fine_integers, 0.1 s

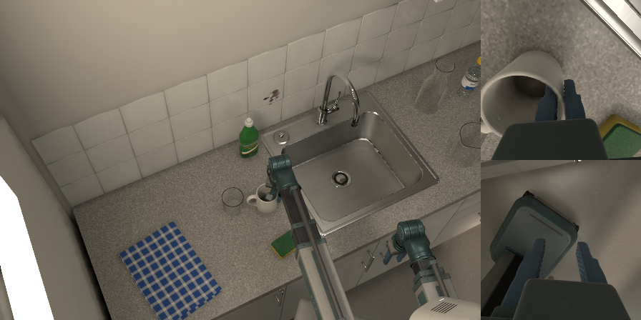R 414 39 976, -1 0 -100, 50 -87 0, 36. L 514 482 976, 0 0 -100, 0 -100 0, 7. Camera -387 295 2710, 50 18 -85, 33 -95 -1
41438,3878,97636,-30332,-8092,76,3601,51394,48213,97592,31394,-6,-50,733

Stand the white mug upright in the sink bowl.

41420,3863,97641,-30331,-8089,74,3601,51393,48181,97579,31392,-8,-58,0
